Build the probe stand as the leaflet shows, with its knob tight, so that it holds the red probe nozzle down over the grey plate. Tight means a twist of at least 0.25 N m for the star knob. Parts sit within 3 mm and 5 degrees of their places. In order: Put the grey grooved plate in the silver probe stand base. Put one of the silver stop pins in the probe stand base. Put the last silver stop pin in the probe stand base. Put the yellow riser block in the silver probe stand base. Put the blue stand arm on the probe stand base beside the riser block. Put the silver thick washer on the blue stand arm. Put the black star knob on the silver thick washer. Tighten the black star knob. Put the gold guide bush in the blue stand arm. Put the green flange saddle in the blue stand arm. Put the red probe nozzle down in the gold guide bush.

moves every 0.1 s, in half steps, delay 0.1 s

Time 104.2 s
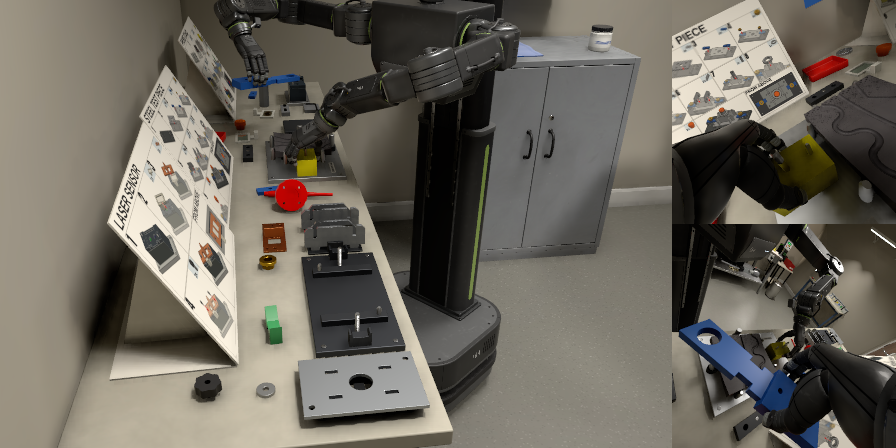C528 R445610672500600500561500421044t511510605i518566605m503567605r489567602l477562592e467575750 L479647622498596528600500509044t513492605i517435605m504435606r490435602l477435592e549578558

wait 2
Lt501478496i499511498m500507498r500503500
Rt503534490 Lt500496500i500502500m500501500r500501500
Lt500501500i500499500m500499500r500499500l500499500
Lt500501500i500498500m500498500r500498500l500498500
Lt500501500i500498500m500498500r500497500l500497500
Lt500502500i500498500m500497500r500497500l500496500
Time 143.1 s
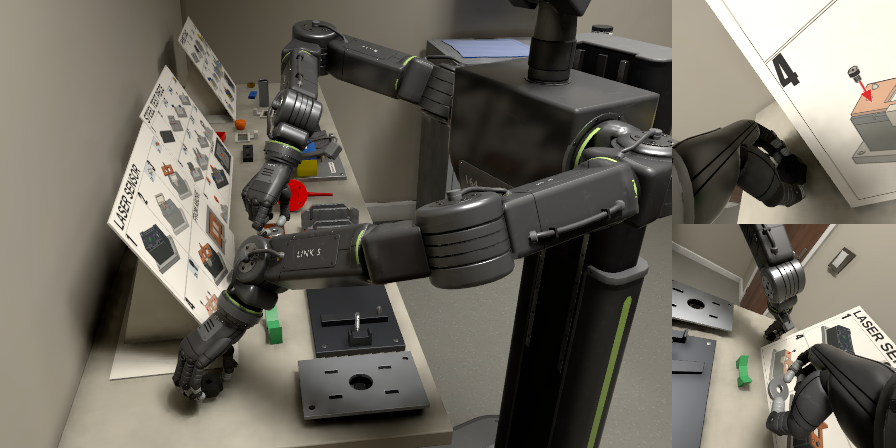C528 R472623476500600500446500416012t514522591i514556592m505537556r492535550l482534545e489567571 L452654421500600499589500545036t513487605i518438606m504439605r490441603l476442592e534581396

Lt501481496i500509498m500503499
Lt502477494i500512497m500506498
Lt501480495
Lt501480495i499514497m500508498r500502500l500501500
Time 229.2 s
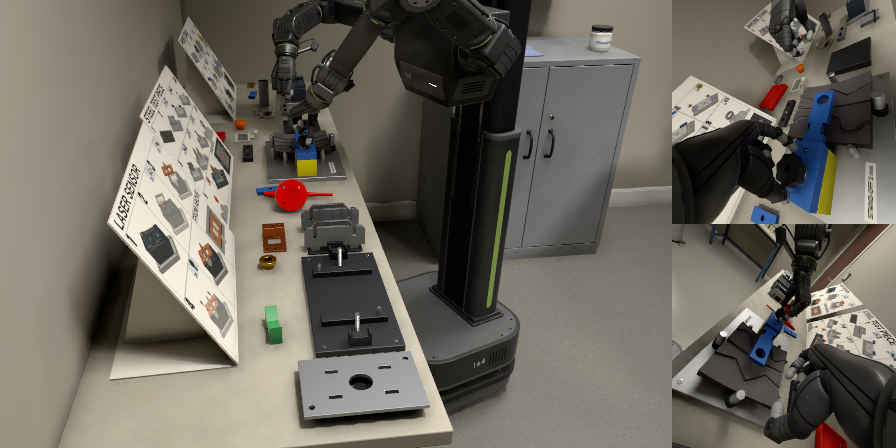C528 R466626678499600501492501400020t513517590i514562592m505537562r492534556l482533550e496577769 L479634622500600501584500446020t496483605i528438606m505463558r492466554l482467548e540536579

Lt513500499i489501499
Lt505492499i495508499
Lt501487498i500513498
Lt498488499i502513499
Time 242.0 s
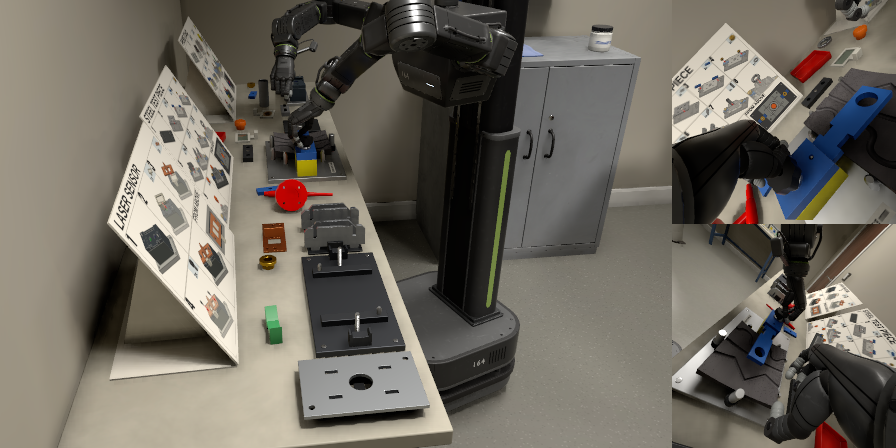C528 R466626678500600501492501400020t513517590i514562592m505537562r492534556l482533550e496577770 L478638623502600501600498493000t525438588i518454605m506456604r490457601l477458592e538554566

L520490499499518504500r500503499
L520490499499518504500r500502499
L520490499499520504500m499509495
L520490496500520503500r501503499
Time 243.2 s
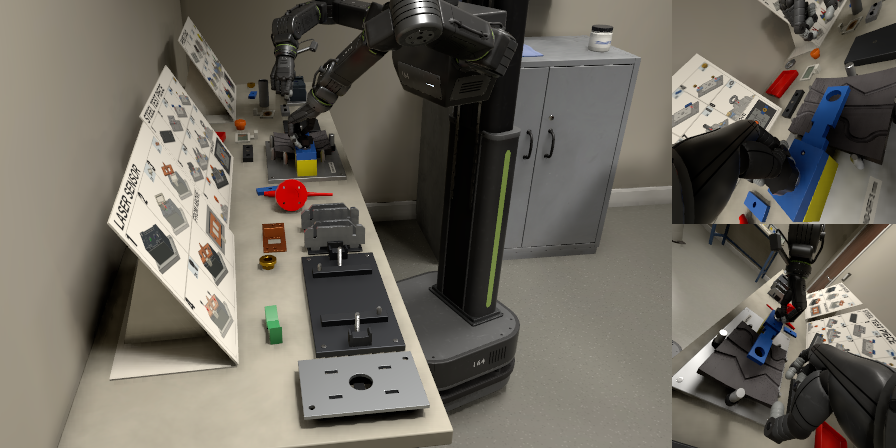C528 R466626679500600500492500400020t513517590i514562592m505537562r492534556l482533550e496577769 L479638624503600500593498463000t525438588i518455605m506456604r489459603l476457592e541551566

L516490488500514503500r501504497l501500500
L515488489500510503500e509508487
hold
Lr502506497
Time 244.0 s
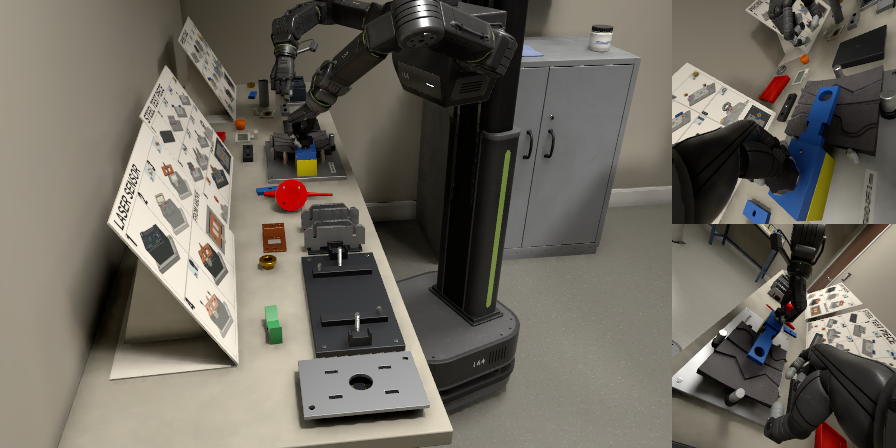C528 R466626679500600500492500400020t513517590i514562592m505537562r492534556l482533550e496577769 L479638624503600500588497454000t525438589i518455605m506456604r489459603l477457592e541552564

Lr501506497
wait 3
Lr502505497
L512490487
L507490490
L501490493r501506497
L497488497
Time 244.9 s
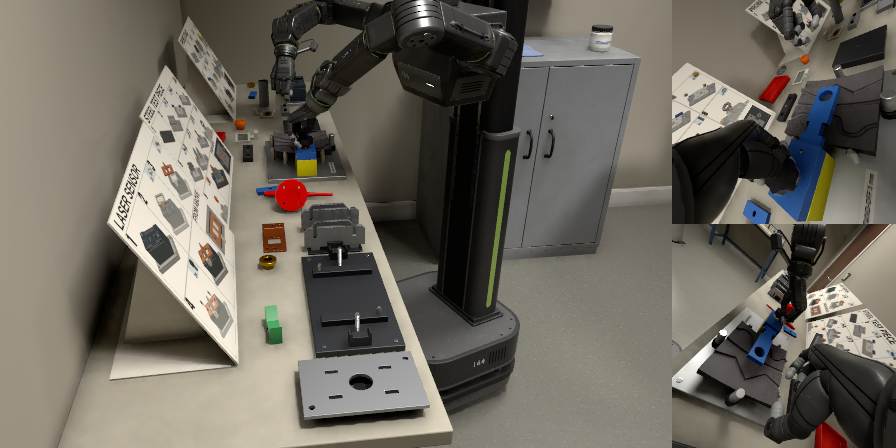C528 R466626679500600500492500400020t513517590i514562592m505537562r492534556l482533550e496577769 L479638624503600500589497454000t525439589i518456605m506456604r490460603l477457592e541553564

L494486497
L497474497t493498499r501502498
L498462496t494499500i499518490r501499499e508488497
L500452494t492508506i499510495m498503498r500496500l500497500
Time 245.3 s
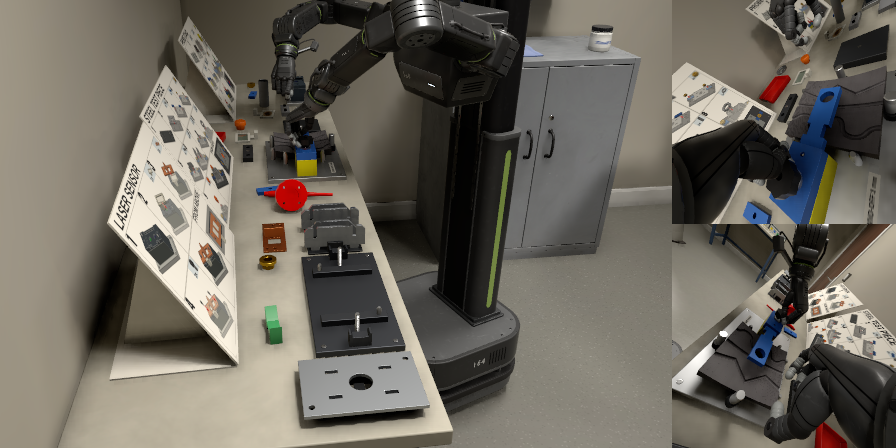C528 R466626678499600501492501400020t513517590i514562592m505537562r492534556l482533550e496577769 L478637625504600500589497454000t525439589i517457604m506458604r489461602l477456592e540552566

L503446494t488522513i500500499m498498500r500493500l499494500
L508446491t490535515i501489500m497491499r500486501l500490500
L516466488t489531515i502494500m499497499r500492500l500495500
L516484488t489533513i501484503m499492500r501492500l500493500
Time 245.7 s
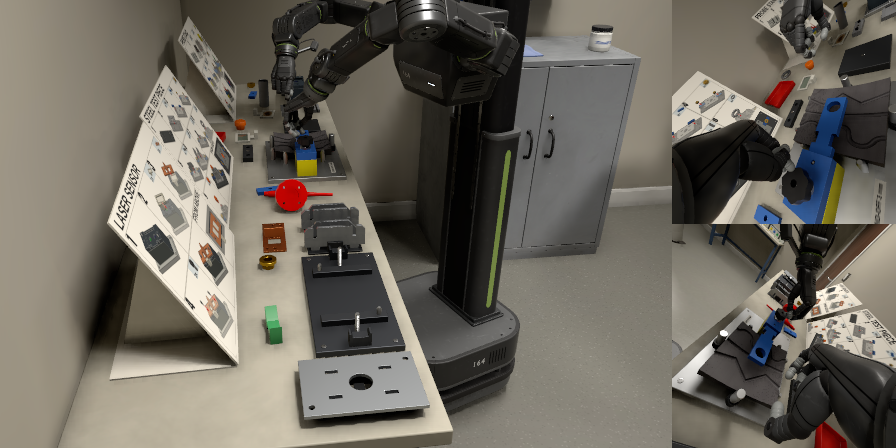C528 R466626679499600500492500400020t513517590i514562592m505537562r492534555l482533550e496577769 L478630624502600500589498454000t524444592i516461601m504450605r489451602l477449592e542549565

L511494494t490534513i501478504m500490500r500491500l500489500
Lt489540513i501473504m500485500r500488500l499485500
Lt489543511i501469504m500484500r500485500l500482500
Lt494526502i501482501m500487500r500488500l501487500
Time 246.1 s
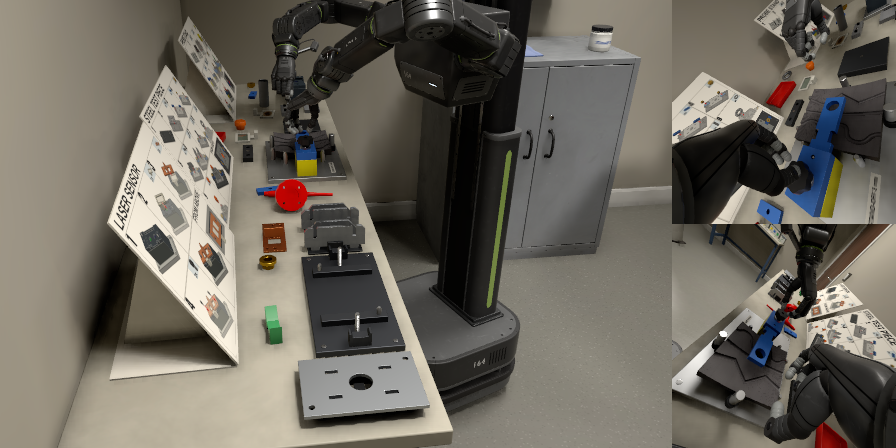C528 R466626678500600501492501400020t513517590i514562592m505537562r492534555l482533550e496577769 L479629623501600500589499454023t517475604i517440605m504438605r489440602l476436592e544548564

Lr500489500
Lt498507500m500496500l501497499
hold
hold
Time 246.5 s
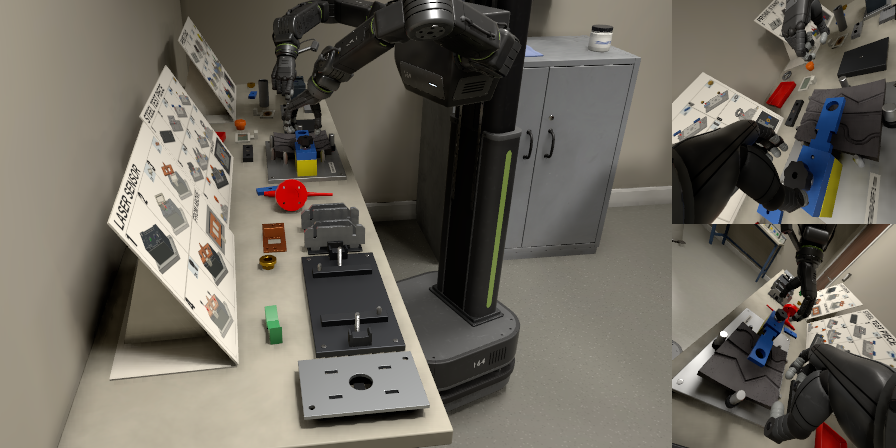C528 R466626678499600501492501400020t513517590i514562592m505537562r492534555l482533550e496577769 L479629623501600500589499454054t513494605i518428605m503427605r489427602l477426592e544548564

hold
hold
L503500497500492500500
L503500497500484500500
L501500499500472500500
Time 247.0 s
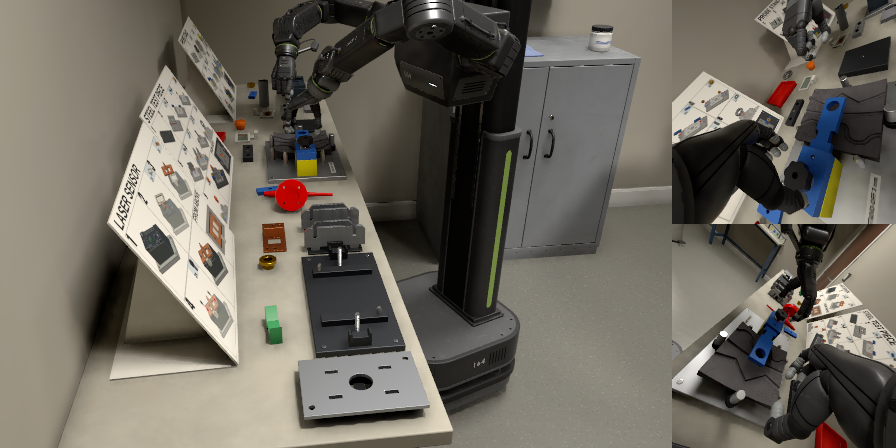C528 R466626678499600501492501400020t513517590i514562592m505537562r492534555l482533550e496577769 L479629623502600500590499456055t513494605i518427605m503427605r489427602l478428592e544548564

L503500500500464503500
L503500500500458503500e490504508
L503500497500454503500
L501498499499454501500
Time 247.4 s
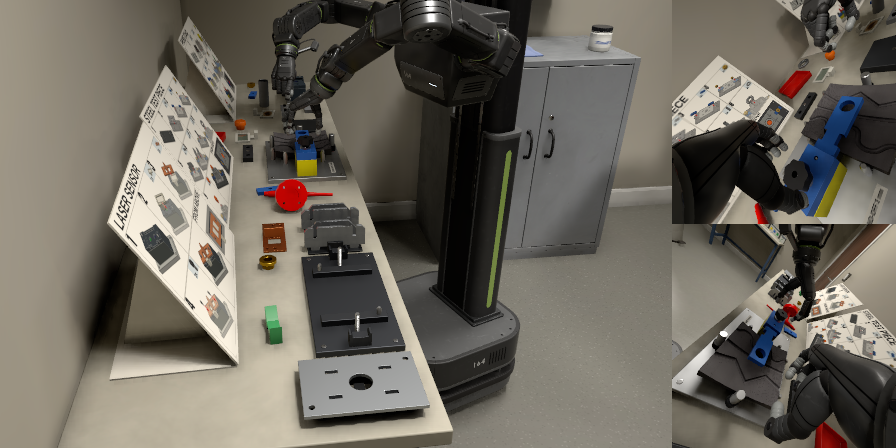C528 R466626678499600501492501400020t513517590i514562592m505537562r492534555l482533550e496577769 L479629623501600500597499475055t513494605i518427605m503427605r489427602l478428592e543550564

L501498499499454501500
L501500499500454500500
L503502497500456500500
L504500498500456500500
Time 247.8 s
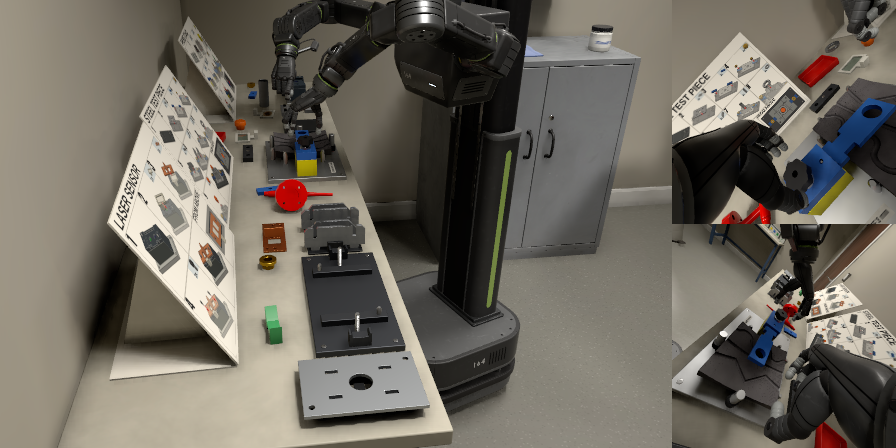C528 R466626678499600501492500400020t513517590i514562592m505537562r492534555l482533550e496577769 L479629623501600500600499502055t513494605i518427605m503427605r489427602l478428592e541550566

L504500498499454501500
L504500498499454501500e476496529
L503500497499454501500
L503500497499456501500
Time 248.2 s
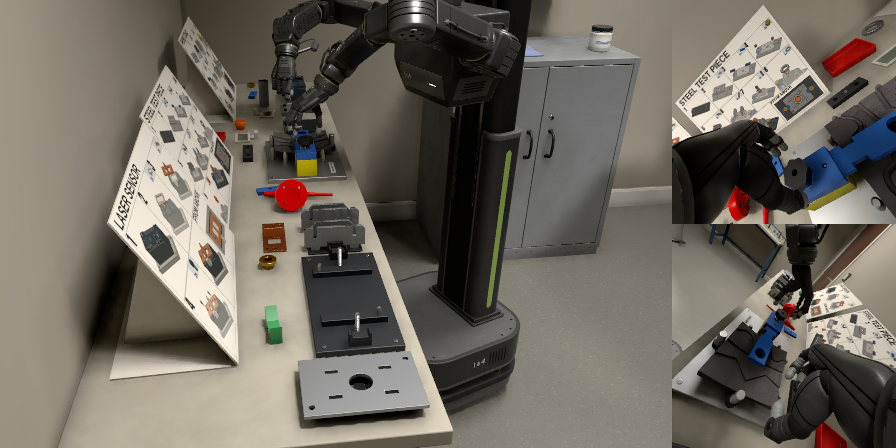C528 R466626678499600501492501400020t513517590i514562592m505537562r492534555l482533550e496577769 L479630622500600500596500528055t513494605i518427605m503427605r489427602l478428592e537551570

L503502497499456501500
L503504500499454501500e475500534
L503506500500454500500e475492545
L503508500500454500500l499496499e476480554
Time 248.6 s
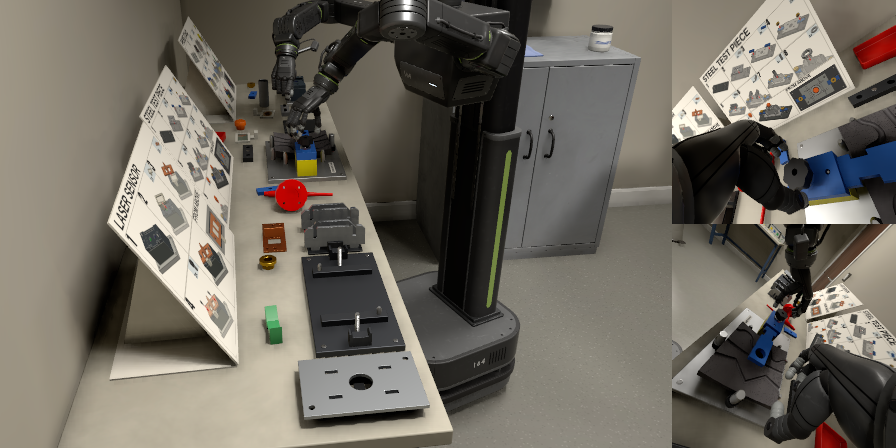C528 R466626678499600501492501400020t513517590i514562592m505537562r492534555l482533550e496577769 L479630622500600500587500549055t513494605i518427605m503427605r489427602l478428592e533550575

L503510500500454500500r500501500l499498499e479476559
L503510500500456500500t500496500i500502500m500501500e479476562
L503510497499454501500t500499500i500501500e480482560
L501510499499454501500t500497500i500502500
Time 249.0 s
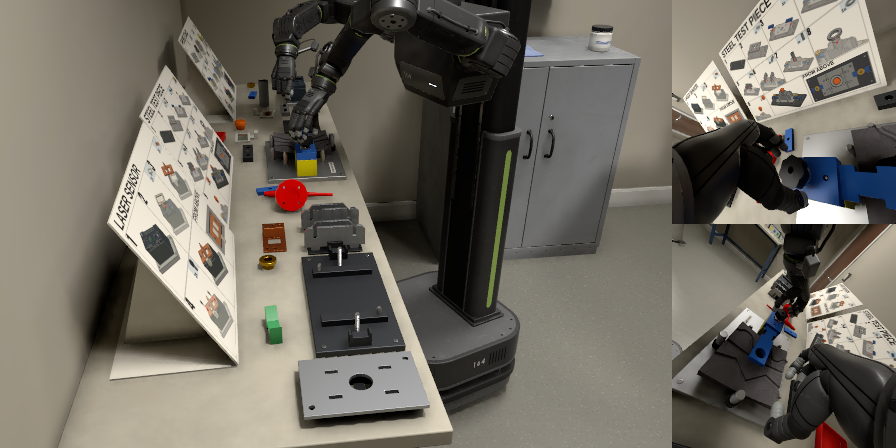C528 R466626678499600501492501400020t513517590i514562592m505537562r492534555l482533550e496577769 L479632622500600500571500570054t512494605i518428605m503427605r489427602l477426592e530547584

L501510499499456501500t500501500i500499500
L503510500500462500500e481526515
L503506500500470500500i500499500
hold
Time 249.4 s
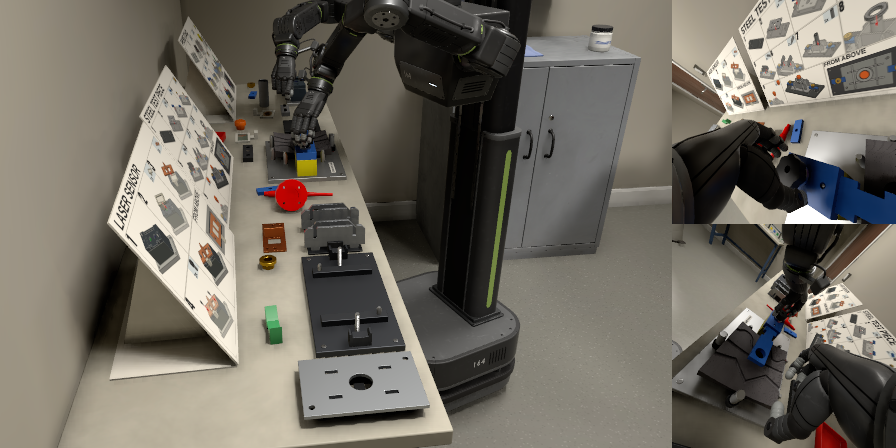C528 R466626678499600501492501400020t513517590i514562592m505537562r492534555l482533550e496577769 L479634622499600500549501587052t513493605i518428605m503428605r489427602l477426591e527547590

hold
L503500500500498500500
hold
hold
hold
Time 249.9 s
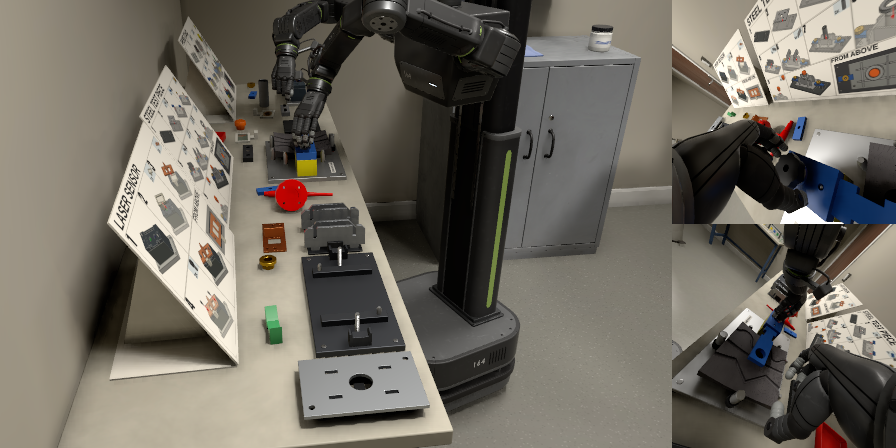C528 R466626678499600501492500400020t513517590i514562592m505537562r492534555l482533550e496577769 L479634622500600500544500590053t512493605i518428605m503428605r489427602l477426591e525549591

Lt500496500i500505500m500505500r500505500l500506500
hold
Lm500505500r500505500l500506500
Lt500496500i500505500m500505500r500505500l500505500
Lt500496500i500505500m500505500r500505500l500506500
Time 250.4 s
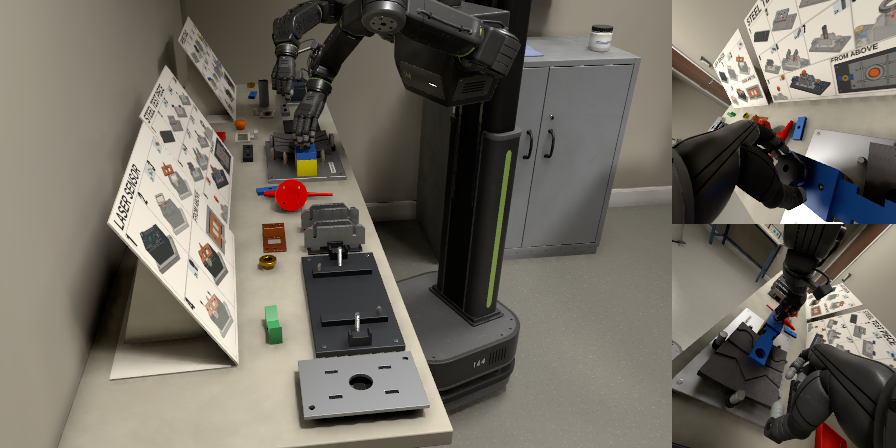C528 R466626678499600501492501400020t513517590i514562592m505537562r492534555l482533550e496577769 L479634622500600500544500590044t513490605i518433605m504433605r489432602l477432592e525549591

Lt500496500i500505500m500505500r500505500l500506500
Lt500496500i500505500m500505500r500505500l500505500
Lt500496500i500501500m500505500r500505500l500505500
Lt500499500i500501500m500501500r500505500l500503500
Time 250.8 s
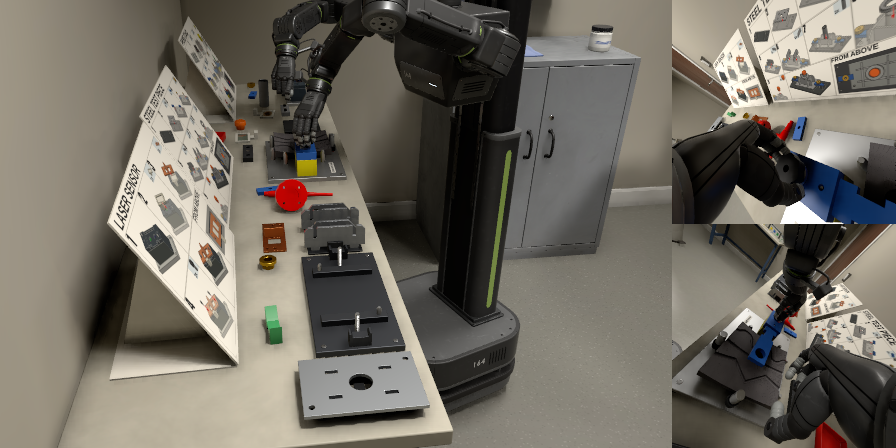C528 R466626678499600501492501400020t513517590i514562592m505537562r492534555l482533550e496577769 L479634622500600500544500590036t513486605i518437606m503438605r489439602l477439592e525549591

Lt501486497i499508498m500503499r500504500
Lt502473492i499515496m500507497
Lt503465486i499520494m500510496
Lt503467488
L503498497t504466487i500521494m501512497r500502500l500502500
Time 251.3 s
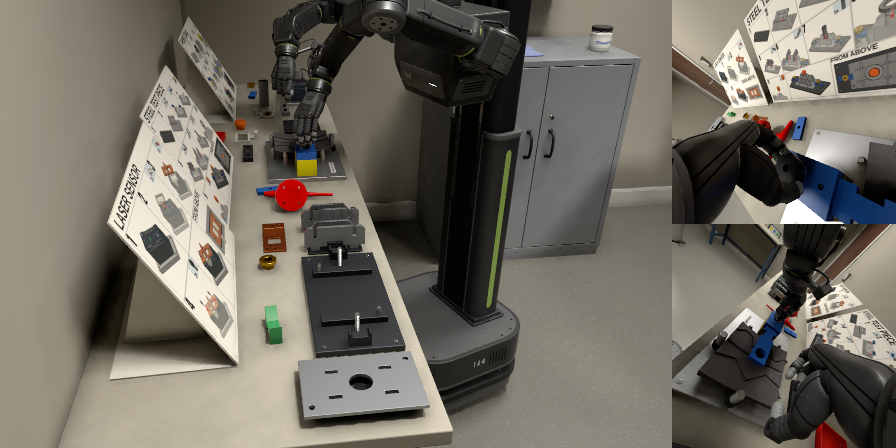C528 R466626678499600501492500400020t513517590i514562592m505537562r492534555l482533550e496577769 L479635622500600500544500590032t513483604i517438605m503438605r489443602l477441592e525549591

Li500522494
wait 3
L501498499500506500500
L501498499500512500500
L501498499500522500500e507488495
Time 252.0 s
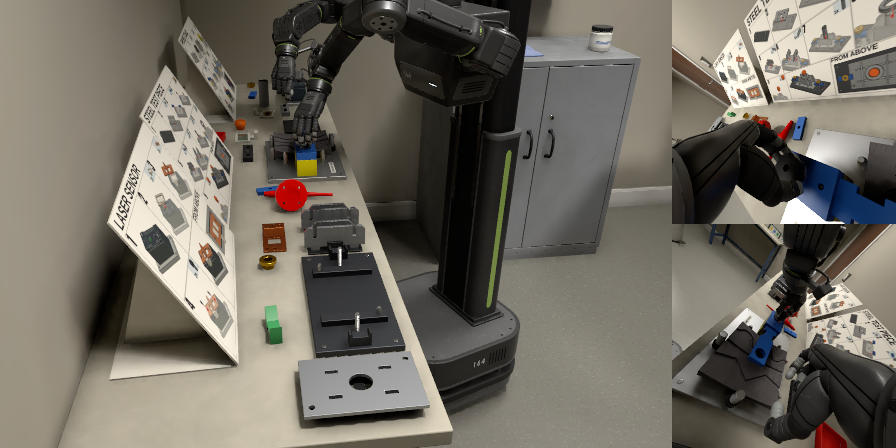C528 R466626678499600501492500400020t513517590i514562592m505537562r492534555l482533550e496577769 L479634622500600500545500589032t513483604i519439605m504439605r489445602l476443592e526549591

L501498499500530500500
L501498499500536500500
L501498499500538500500
L500498500500540500500t499466486
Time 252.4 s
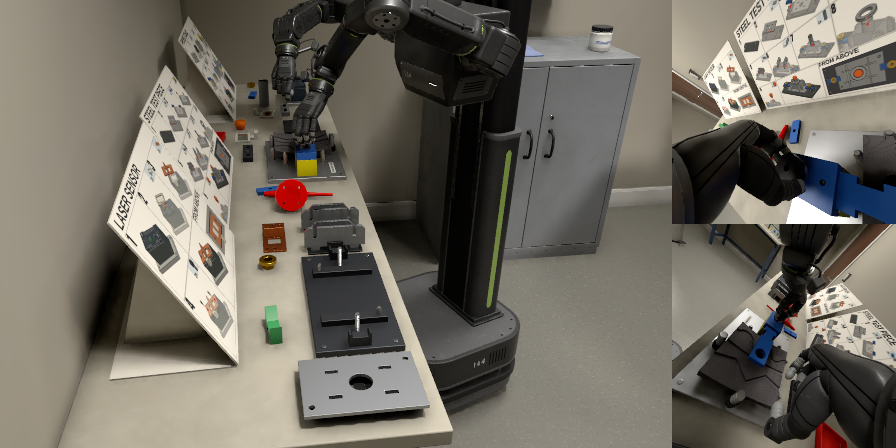C528 R466626678499600501492500400020t513517590i514562592m505537562r492534555l482533550e496577769 L479634622500600499557501582031t516483605i519439605m503440605r489445602l476443592e527548589

L500498500500538500500e513490482
L500498500501532501500t496466487
L501498501501524501500
L500498503501518501500t495466487
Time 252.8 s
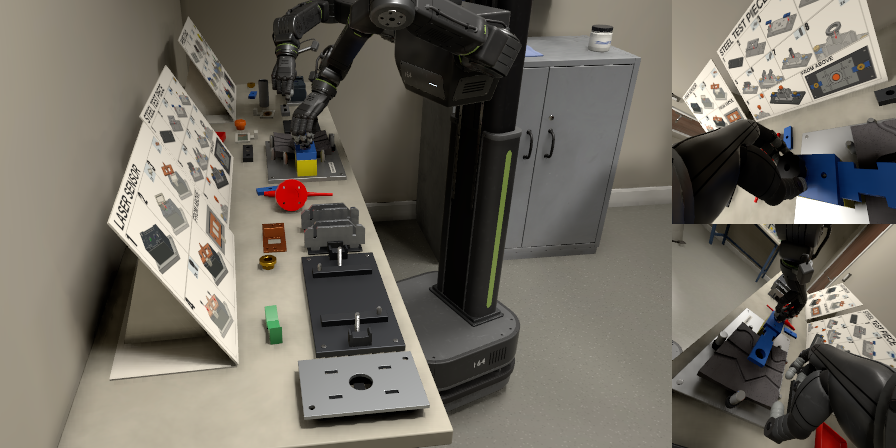C528 R466626678499600501492501400020t513517590i514562592m505537562r492534555l482533550e496577769 L479634622500600499573501569031t518483604i518439605m503440605r489445602l476443592e529546586

L500498503500516500500
L503498500500498500500t494466487
hold
hold
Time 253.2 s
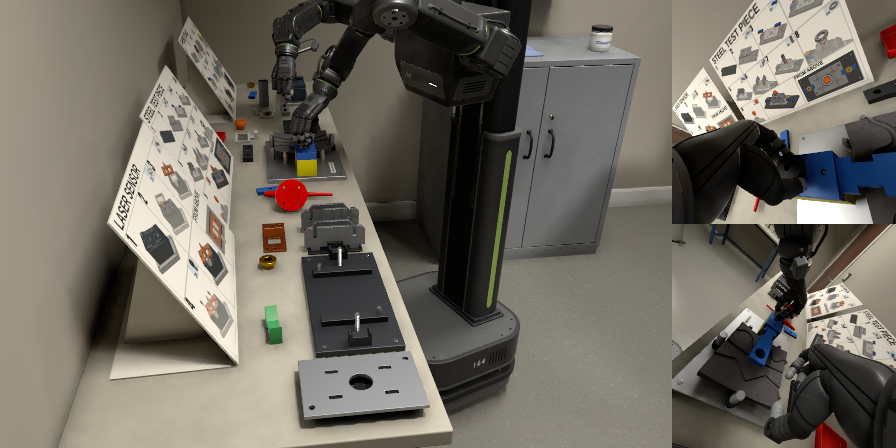C528 R466626678499600501492501400020t513517590i514562592m505537562r492534555l482533550e496577769 L479634622500600499578500563031t518483604i518439605m503440605r489445602l476443592e530546585

Lt494466487
hold
Lt495463484i499522493m502512495
L501500499500504500500t495461482i498524492m502513495
L501500499500506500500
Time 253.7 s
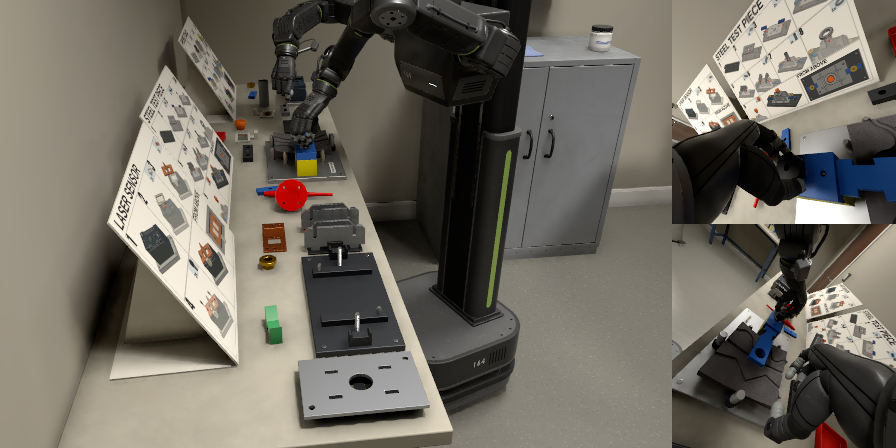C528 R466626678499600501492500400020t513517590i514562592m505537562r492534555l482533550e496577769 L479634622500600499575501566031t516483604i519438605m503440605r489445602l476443592e529546585

L501498499500510500500
L503498497500512500500
L503498497500512500500
L504498496500514500500
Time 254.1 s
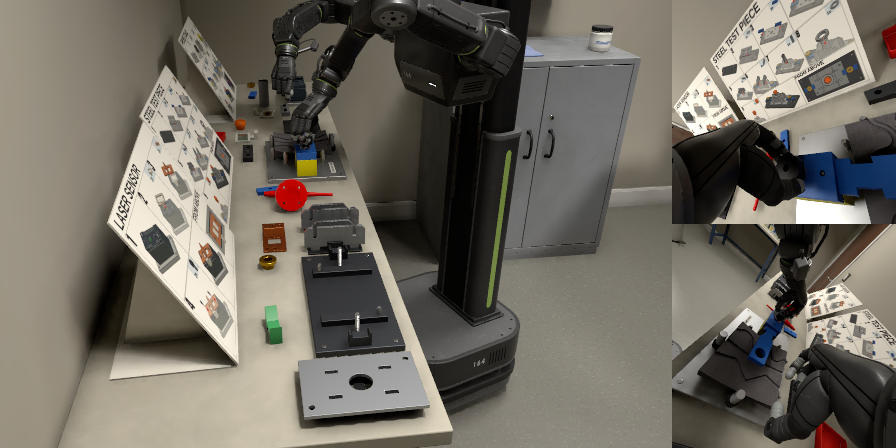C528 R466626679499600500492500400020t513517590i514562592m505537562r492534555l482533550e496577769 L479634622500600499577501564031t515483604i516438605m503439605r489445602l476443592e530546585

L503498497500514500500
L503500497501514501500t494461482e506508481
L504500498501514501500e505514477
L506500497500514500500e504518474
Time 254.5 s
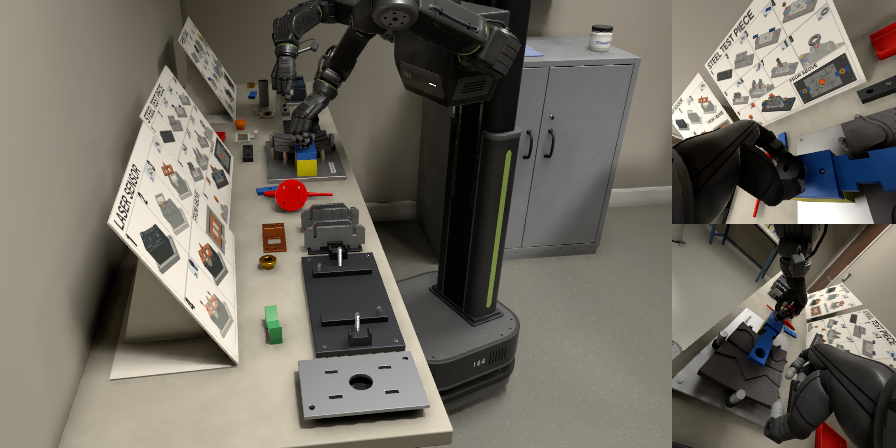C528 R466626679499600500492500400020t513517590i514562592m505537562r492534555l482533550e496577769 L479634622500600499581500559031t516482604i516438605m503439605r489445602l476443592e531546583

L504500496500514500500
L504500496500514500500
L506500497500512500500t493461482
L506500497500510500500
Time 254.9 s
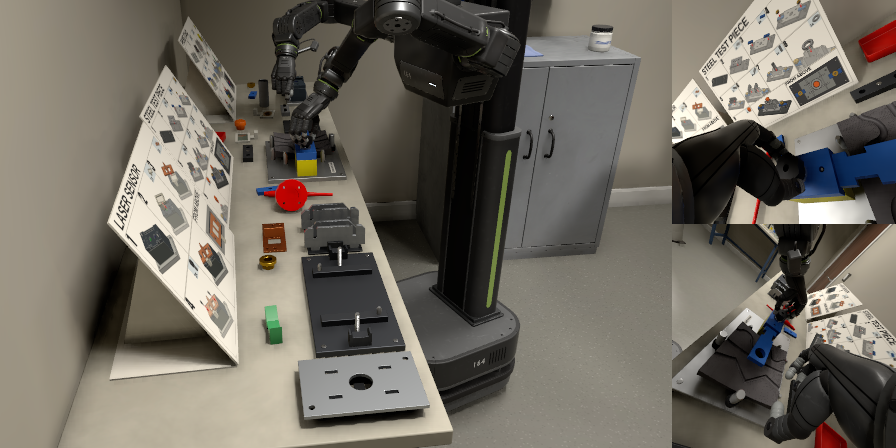C528 R466626678499600501492500400020t513517590i514562592m505537562r492534555l482533550e496577769 L479635622500600499585501553031t515482604i516438605m504439605r489445602l476443592e531548580

hold
hold
L504500496
hold
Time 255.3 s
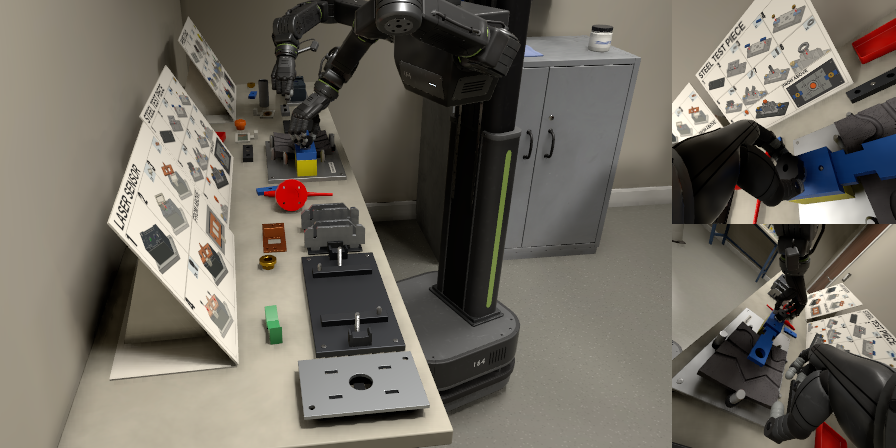C528 R466626678499600501492500400020t513517590i514562592m505537562r492534555l482533550e496577769 L479635622500600499587501550031t514482604i516438605m503439605r489445602l476443592e532548579

hold
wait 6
L504500496500506500500e502508491
L504498496500510500500e503514484
L504498496500514500500
